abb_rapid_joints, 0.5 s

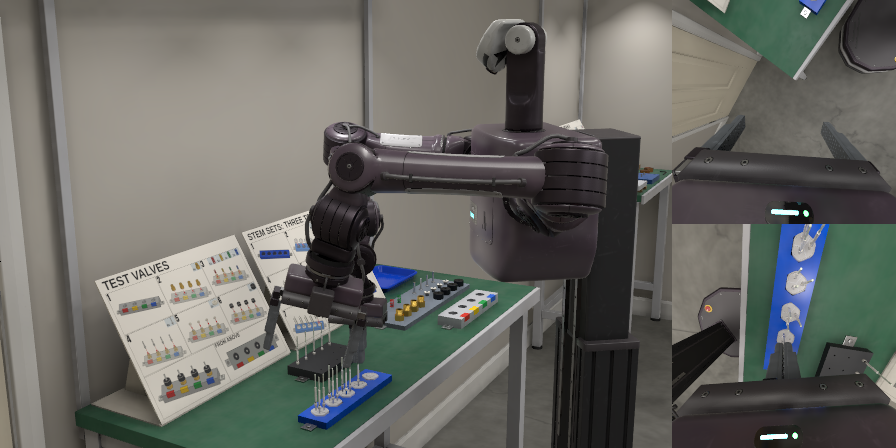R joints 98 15 -113 109 -68 0 -64, 374 -20 880, 0 0 -100, 92 -39 0, 1. L joints 143 69 -138 101 -74 18 -159, 499 384 1060, 23 -14 -96, -96 12 -25, 110. Torso joints 739. Base. Camera 571 1554 1519, -10 -97 -22, -99 10 -2
T_ROB_R: MoveAbsJ [97.7,15.3,-112.8,109.4,-68.0,0.1,-64.4], vmax, fine, tool0;
T_ROB_R: g_MoveTo 0.6;
T_ROB_L: MoveAbsJ [143.1,69.5,-137.8,100.9,-73.8,18.1,-159.2], vmax, fine, tool0;
T_ROB_L: g_MoveTo 110.0;
Set_torso [738.9];
Set_base [0.0,0.0,0.0];

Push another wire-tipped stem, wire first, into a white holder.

T_ROB_R: MoveAbsJ [97.6,15.4,-112.8,109.6,-68.0,-0.1,-64.2], vmax, fine, tool0;
T_ROB_R: g_MoveTo 11.5;
T_ROB_L: MoveAbsJ [143.3,69.6,-137.7,101.1,-74.0,18.0,-159.2], vmax, fine, tool0;
